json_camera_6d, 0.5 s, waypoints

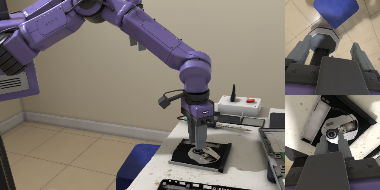R 152 128 903, 8 93 36, 34 31 -89, 27. L -19 -196 1276, 8 93 36, 33 32 -89, 94. Camera 1252, -8 -93 -36
{"right": {"position": [0.152, 0.128, 0.903], "rotation": [0.938, -0.195, 0.286, 0.335, 0.313, -0.889], "gripper": 0.027}, "left": {"position": [-0.019, -0.196, 1.276], "rotation": [0.939, -0.195, 0.283, 0.334, 0.318, -0.887], "gripper": 0.094}}

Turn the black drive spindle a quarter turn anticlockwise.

{"right": {"position": [0.154, 0.147, 0.914], "rotation": [0.941, -0.196, 0.276, 0.328, 0.324, -0.888], "gripper": 0.025}, "left": {"position": [-0.020, -0.197, 1.276], "rotation": [0.939, -0.195, 0.283, 0.334, 0.318, -0.888], "gripper": 0.094}}
